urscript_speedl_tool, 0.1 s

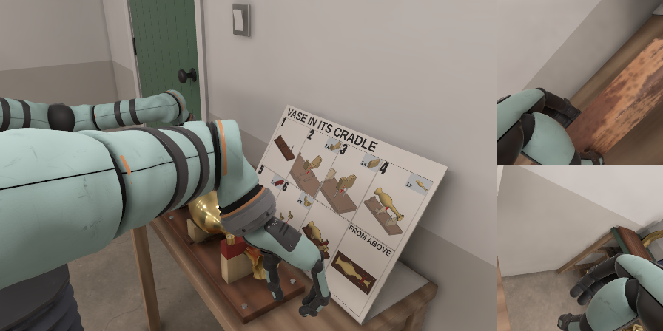R 52 338 330, 0 100 -1, 91 0 -41, 22, tips 13 22 105, 18 57 105, 3 57 106. L -129 456 997, 0 100 0, -81 1 -59, 31, tips 13 -19 104, 18 -62 105, 3 -63 105. Base. Camera 522, 0 44 90, 100 0 0

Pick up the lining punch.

speedl(in_tool([0.162, -0.061, -0.107, -0.05, 0.08, -1.05]), a=5) # right
rq_move(186) # right
set_thumb([0.000, 0.000, 0.000]) # right
set_index([0.000, 0.000, 0.000]) # right
set_middle([0.000, 0.000, 0.000]) # right
speedl(in_tool([-0.119, 0.067, -0.134, 0.01, -0.01, 0.08]), a=5) # left
rq_move(203) # left
set_thumb([0.000, 0.000, 0.000]) # left
set_index([0.000, 0.000, 0.000]) # left
set_middle([0.000, 0.000, 0.000]) # left
set_base([0.000, 0.000, 0.00])
